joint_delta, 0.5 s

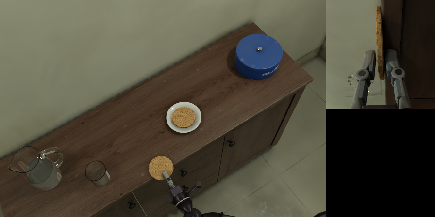R joints -47 93 92 -90 -47 0, 699 485 3, 100 -1 0, 0 0 -100, 12. Torso joints 304. Camera 275 620 1286, 46 -19 -86, -52 -85 -9

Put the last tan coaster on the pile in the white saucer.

R501501501500501500496
